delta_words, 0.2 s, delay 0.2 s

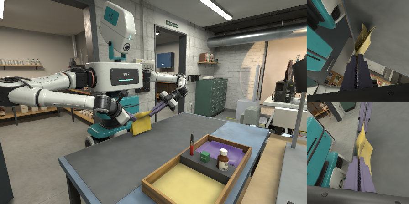R -110 249 765, 34 49 80, 61 53 -59, 3. L -20 249 851, -79 48 -37, 61 53 -59, 3. Base. Camera 364, 0 20 98, 100 1 0

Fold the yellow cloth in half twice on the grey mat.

R right 11 down 12 near 10 tipaway 2 tipleft 2 open 1 L right 12 down 13 near 11 tipaway 2 tipleft 2 open 1 B500500500
